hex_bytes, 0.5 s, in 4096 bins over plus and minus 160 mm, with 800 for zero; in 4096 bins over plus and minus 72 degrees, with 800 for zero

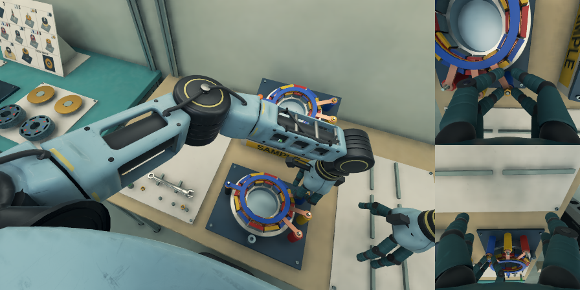R 378 544 97, -24 97 10, -38 0 -92, 112, tips 19 -66 132, 19 66 131, -19 66 131, -19 -66 131. L 241 557 216, -9 100 3, 37 0 93, 9, tips 18 12 131, 19 -12 131, -19 -13 131, -19 13 131. Base. Camera 1531, 0 83 55, 100 0 0

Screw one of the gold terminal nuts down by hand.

8008008008008008000008008008008008008008008008008008008007F28577F57C97F8A52EAD8008008008008008008008008008007F4806800800800
